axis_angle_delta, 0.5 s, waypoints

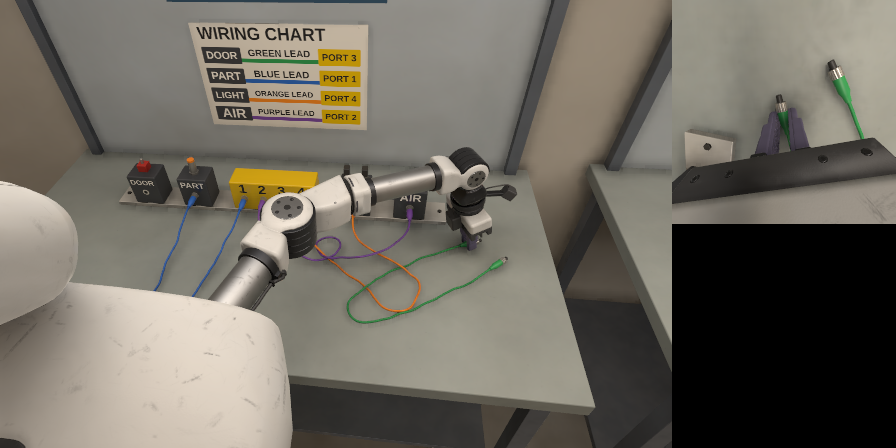R 791 -459 14, 9 -19 -98, -91 -42 0, 13. Base. Camera 59 -272 762, 71 11 -70, 13 -99 -3

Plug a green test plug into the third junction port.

position: -0.1 2.7 6.8; rotation: -0.01 0.00 1.00 4.8; gripper: 0.0
